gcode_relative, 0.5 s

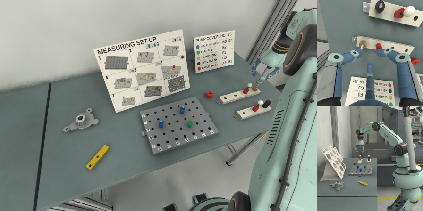R 435 -453 119, 1 -1 -100, 31 95 -1, 39, tips 0 -27 146, 24 14 146, -24 14 146. Base. Head -18 52. Camera 45 186 624, 59 -19 -79, -31 -95 0

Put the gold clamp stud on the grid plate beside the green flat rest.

G91 G1 X2.6 Y-23.2 Z-59.2 A0.8 B0.4 C-0.5 S38.6
